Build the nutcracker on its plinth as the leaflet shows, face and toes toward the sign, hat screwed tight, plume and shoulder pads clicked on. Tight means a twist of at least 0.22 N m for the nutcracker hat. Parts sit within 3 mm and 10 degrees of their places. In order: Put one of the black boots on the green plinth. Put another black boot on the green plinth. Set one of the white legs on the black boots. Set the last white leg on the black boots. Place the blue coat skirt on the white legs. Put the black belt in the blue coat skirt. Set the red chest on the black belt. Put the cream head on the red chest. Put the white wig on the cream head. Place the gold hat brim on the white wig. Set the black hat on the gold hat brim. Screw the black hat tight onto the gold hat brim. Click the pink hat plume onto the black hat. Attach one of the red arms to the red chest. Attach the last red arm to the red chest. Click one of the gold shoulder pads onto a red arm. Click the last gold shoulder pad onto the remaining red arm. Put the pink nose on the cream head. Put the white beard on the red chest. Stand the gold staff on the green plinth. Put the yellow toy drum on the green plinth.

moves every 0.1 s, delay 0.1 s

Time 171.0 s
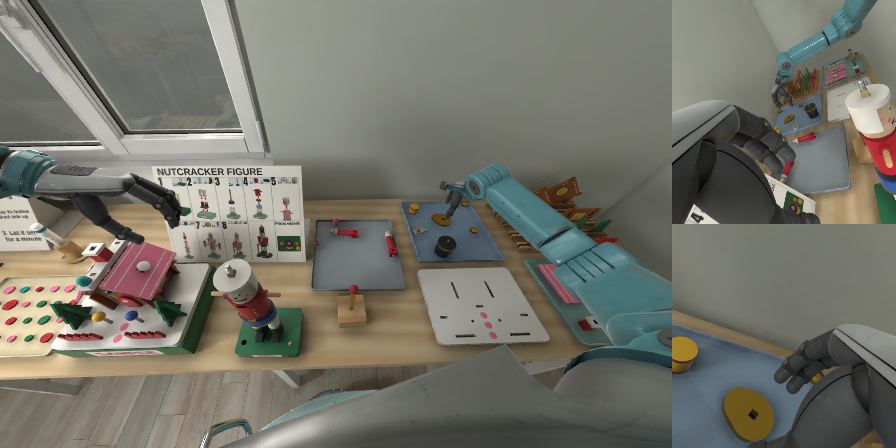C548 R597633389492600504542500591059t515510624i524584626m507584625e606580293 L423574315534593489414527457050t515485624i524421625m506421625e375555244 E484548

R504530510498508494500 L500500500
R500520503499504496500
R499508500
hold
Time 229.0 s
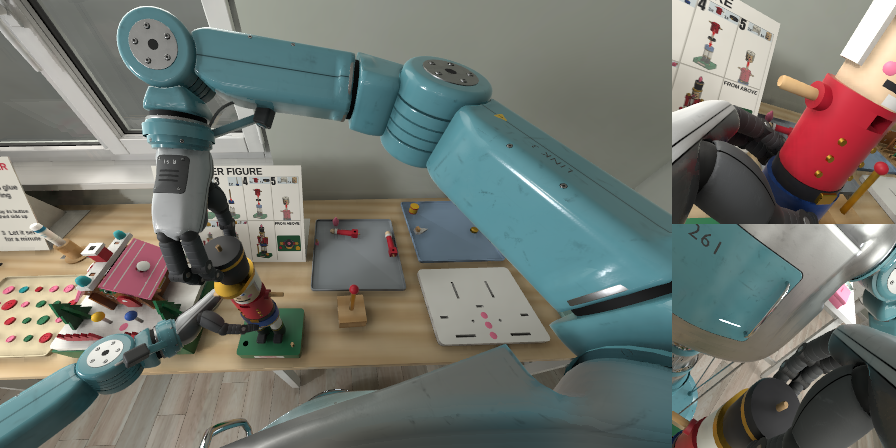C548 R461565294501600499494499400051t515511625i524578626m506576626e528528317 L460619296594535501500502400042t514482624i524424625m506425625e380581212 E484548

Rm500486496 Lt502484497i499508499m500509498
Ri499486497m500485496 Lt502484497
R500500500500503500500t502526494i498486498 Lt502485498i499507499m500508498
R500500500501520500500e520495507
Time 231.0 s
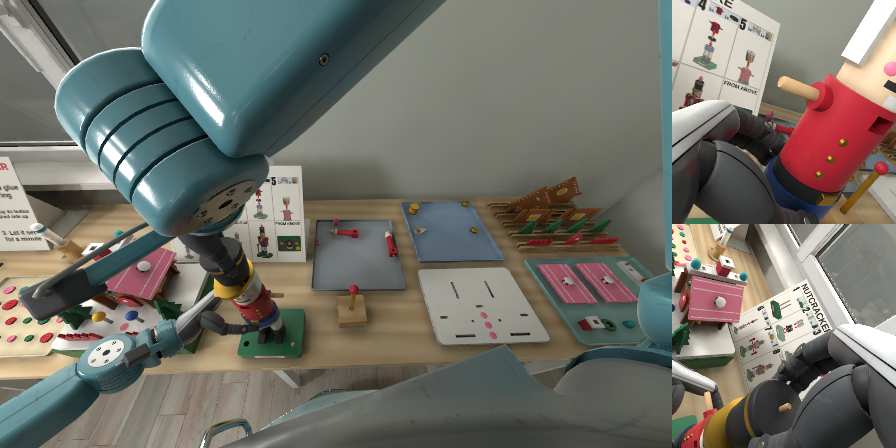C548 R461566296500600500435500576043t515516624i524574625m506574626e539481293 L460619296594535501500502400045t514484624i524424625m506424626e380581212 E484548

Rt501513498i499495499m500493498 Li499507499
Rt501507499i499498499m500496499 Lt502483498i499508499m500508498
Rt500501500i500499500m500499500 Lt502480497i499509499m500510498
Rt500501500i500501500m500501500 Lt502477496i499510499m500511497
Rt500501500i500501500m500501500
Rt500501500i500502500m500502500
Rt500499500i500503500m500503500 Li499511498
Rt500493500i500510500m500510499
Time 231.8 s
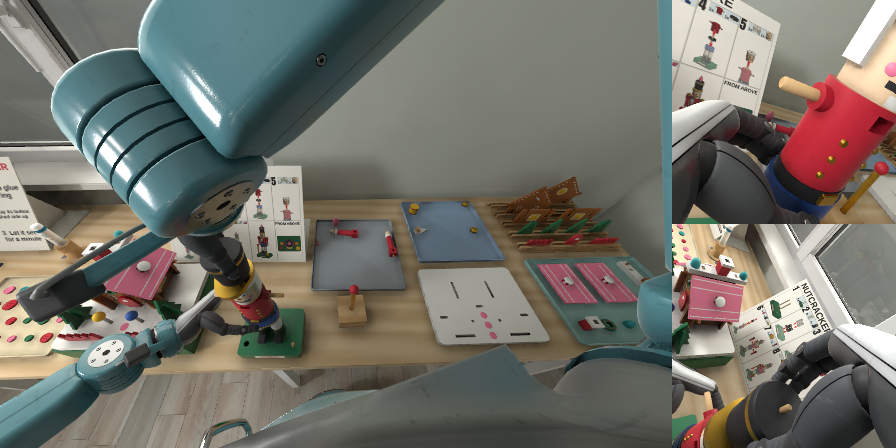C548 R461566295500600500435500576050t515511624i524577625m506577626e539481293 L459619296594535501500502400048t514485625i524423626m507423626e380581212 E484548

Rt500492500m500510499
Rt500495500m500506499
Rt501500500i499502500 Lt502480496
R501500499500486500500t500502500 Lt501481497i499509499m499510498
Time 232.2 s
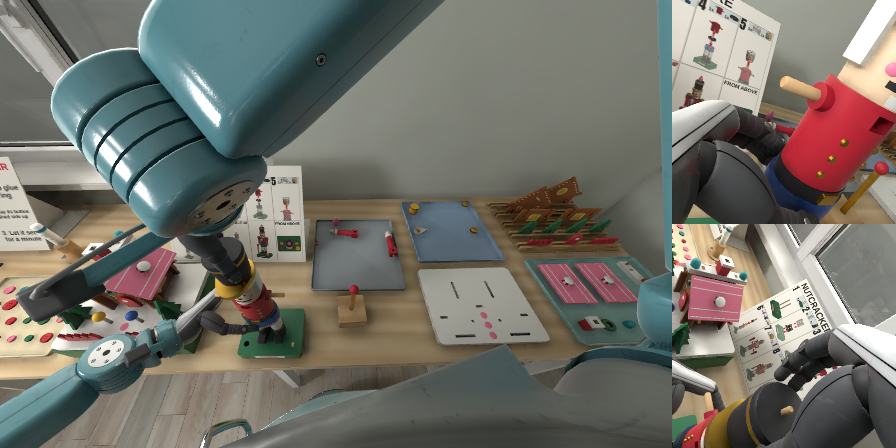C548 R461566295500600500435500576066t515505625i524586625m506587625e539481293 L460619296594535501500502400046t515484625i524423625m507424626e380581212 E484548

R502500498500465500500t500502500 Lt501481497m499509498
R503500499500455500500 Lm500510498
R502500501500456500500 Lt502479496m500511497
R500500500500458500500 Lt502478496i499511498
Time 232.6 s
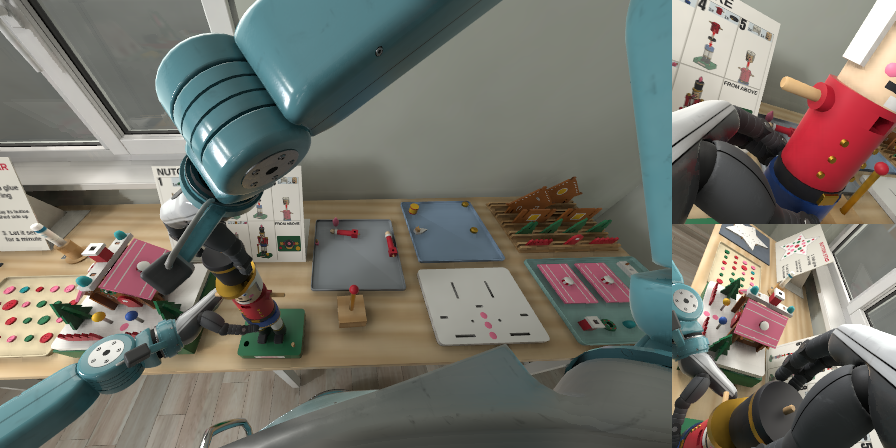C548 R462566295501600500407500536064t515507625i524586625m506586625e548487302 L459619296594535501500502400048t514486625i524423626m506423626e380581212 E484548

R499500500500459500500 Lt502477496
R500500501500459500500
R500500501500457500500
R500500501500453500500 Lm499512497
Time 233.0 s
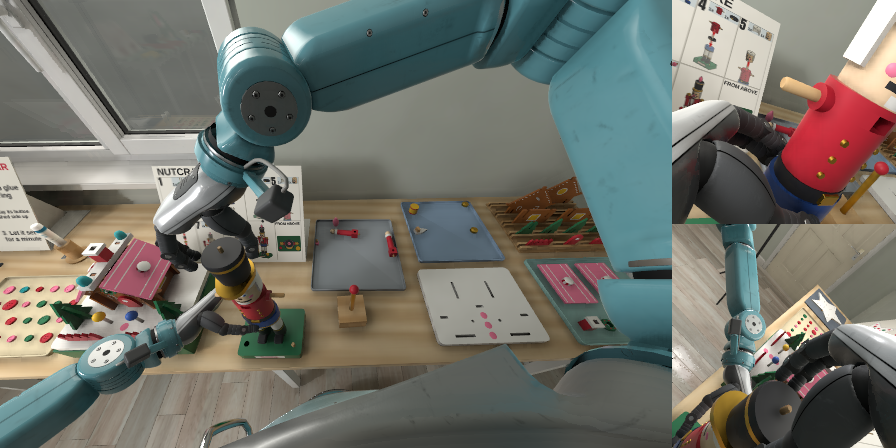C548 R461566295501600500403501477064t515507625i524586625m506586625e554505316 L460619296594535501500502400048t514486625i523423625m507423626e380581212 E484548

R500501500500449500500
R500501500500447500500e465536504
R499500500500446500500
R499500499500446500500e450513489
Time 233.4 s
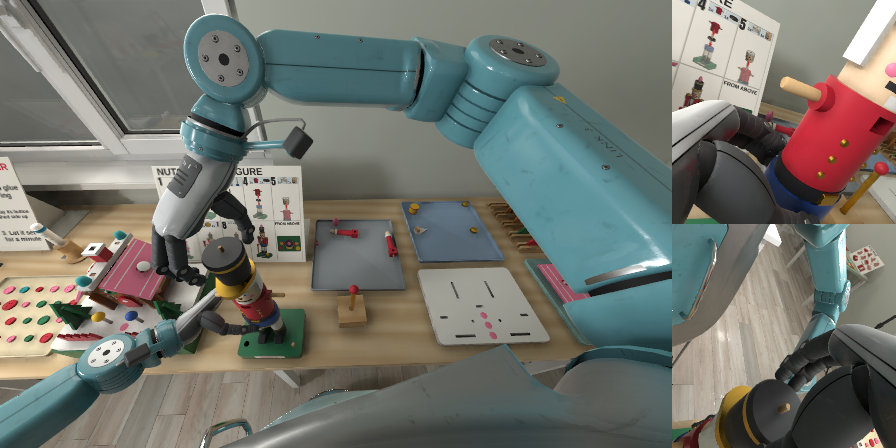C548 R462566294500600500445500417064t515507625i524586625m506586625e545525322 L460619296594535501500502400048t514486625i523423625m506423626e380581212 E484548

R499500499500455500500t500504500i500496500m501496500e458501487
R500500499501475499500t500509500i500490500m501490500
Rt500511500i500488500m500488500 Lt501484497i500507499m500508498
Rt500501500i501500500m500497500 Lt502487498i500505500m500507498
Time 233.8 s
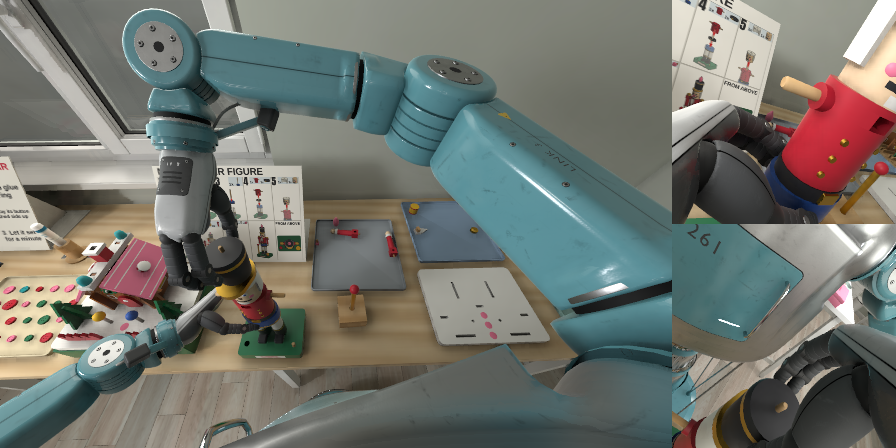C548 R462565294500600499494499400053t515512625i524580625m507580625e529528318 L460619296594535501500503400042t514482624i523425625m506425626e380581212 E484548

Rt501506499i500500499m500500499 Lt502489498
Rt501516498i499495499m500497499 Lt501489499m500506499
Rt502525495i499489498m500491497 Lt501490499i500505500m500505499
Rt502522496i499489499
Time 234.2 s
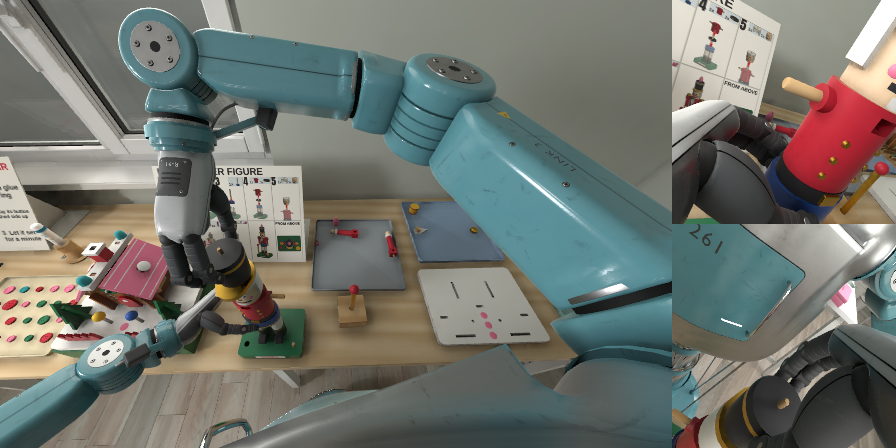C548 R462566294501600500493500400047t515516624i524579625m506578625e529528317 L459619296594535501500502400045t514484625i524424626m506425626e380581212 E484548

Rt502525495i499484498m499486497 Li500504499
hold
R500500500500508500500t502525494 Lt502487498i499506499
R500500501500530500500t502526494m500488497e529495510 Lt502483497i499508499m500508498
R500500501501548500500 Lt502478496i499510498m500511497
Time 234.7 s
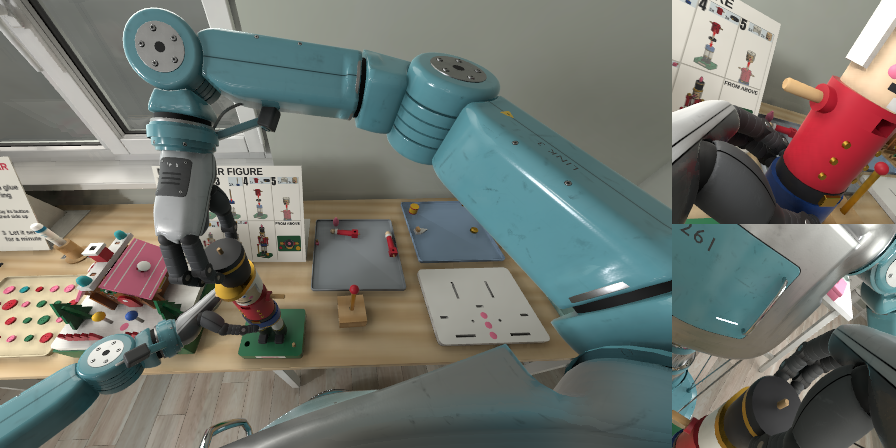C548 R462566294501600500483500401045t515516624i524577625m506576625e530528318 L460619296594535501500502400048t514486625i524423626m506423626e380581212 E484548

R501500500501555501500e549478508 Lt502475495i499512498m500512496
R501500500500555501500
R500500500499553501500e534459492 Lm499512497
R500500500500549501500 Lt503476495
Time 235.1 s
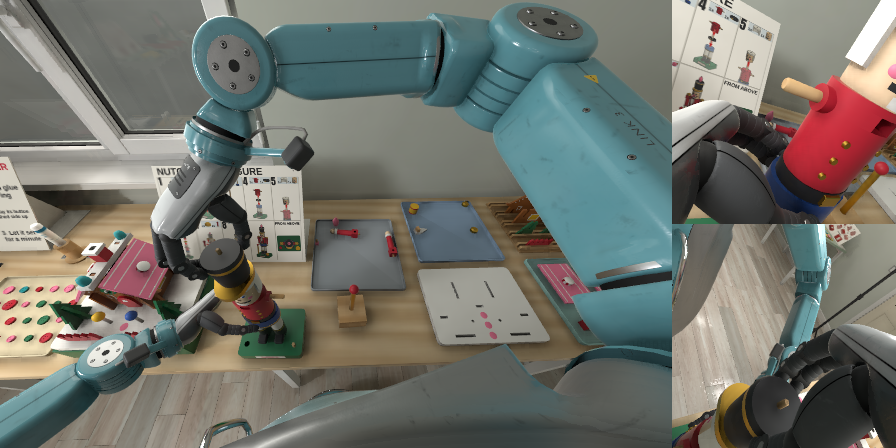C548 R461565294501600500418501443045t515516624i525577625m506576625e548519321 L459619296594535501500502400047t514486625i524423625m507424626e380581212 E484548

R501500499500545500500
R500500499500542500500t503525495i498487498e498440463
R500500500500541501500
R500500500500540500500
